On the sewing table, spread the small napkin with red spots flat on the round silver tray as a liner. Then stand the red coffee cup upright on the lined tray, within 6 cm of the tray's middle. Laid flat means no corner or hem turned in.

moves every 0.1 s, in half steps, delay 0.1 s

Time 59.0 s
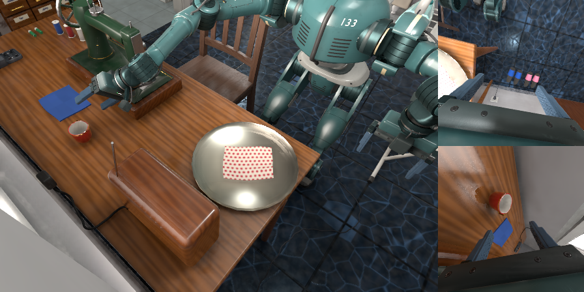C553 R407646400416554491452420465085e491611469 L605640347501600500577499436110e673610365

R484472493434534509508
R485472492434530506500
R487474490432526503508
R487474490430526505500
R488474489429526503506
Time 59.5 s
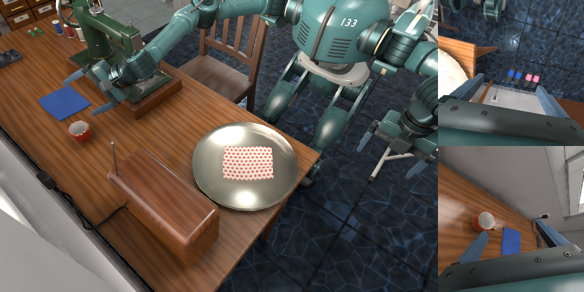C553 R403638398410542485456417533101e490611470 L605640347501600500577499436110e673610365

R489478491430524502500
R492480494431522499500
R493484492431520493500
R495486494430520489500
R496490493431520488500
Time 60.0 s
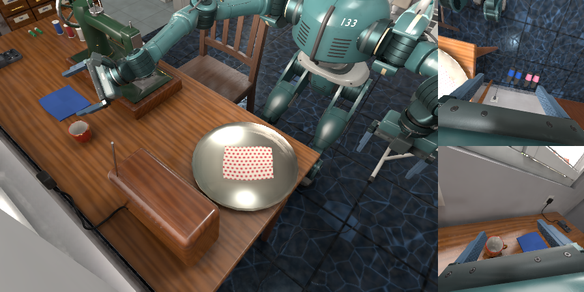C553 R400632395408534479467465588107e490613471 L605640347501600500577499436110e673610365

R498492491436518489503
R499494493448514492500
R500496497464510494500
R500496497480504496500
hold
